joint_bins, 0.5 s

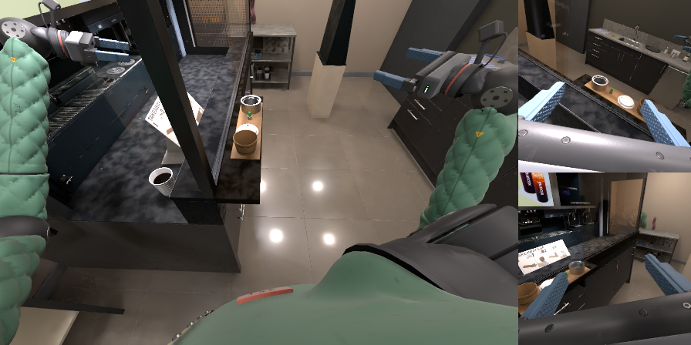R joints -1 35 56 144 -106 73 -15, 486 -541 1389, 98 20 -7, 21 -94 25, 110. L joints 56 27 -22 89 -75 78 -41, 881 121 1377, 7 -97 -25, -100 -8 1, 110. Torso joints 818. Base. Camera 134 -31 1572, 60 -23 -77, -36 -93 0

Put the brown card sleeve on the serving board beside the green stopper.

131 132 108 118 138 124 119 255 122 137 116 144 111 122 150 255 128 128 128 128
